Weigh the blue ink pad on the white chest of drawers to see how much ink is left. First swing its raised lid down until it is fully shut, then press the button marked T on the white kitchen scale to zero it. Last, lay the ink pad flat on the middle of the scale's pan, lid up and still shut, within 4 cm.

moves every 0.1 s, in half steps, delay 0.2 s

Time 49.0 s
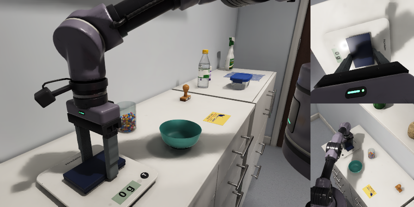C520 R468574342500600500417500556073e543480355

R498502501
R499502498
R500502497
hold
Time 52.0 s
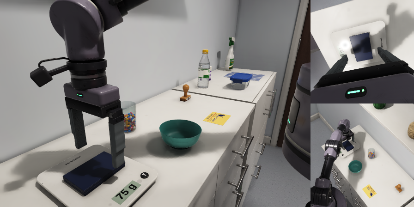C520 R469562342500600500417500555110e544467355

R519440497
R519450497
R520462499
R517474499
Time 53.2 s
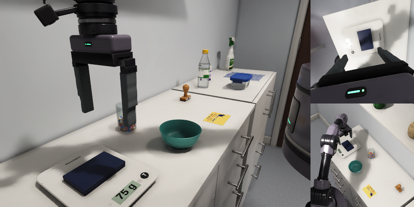C520 R476543342500600500417500555110e550450356

hold
hold
hold
hold
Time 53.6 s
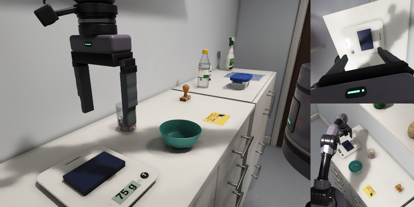C520 R476543342500600500417500555110e550450356

hold
hold
hold
hold
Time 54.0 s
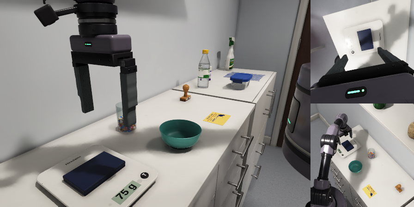C520 R476543342500600500417500555110e550450356

done
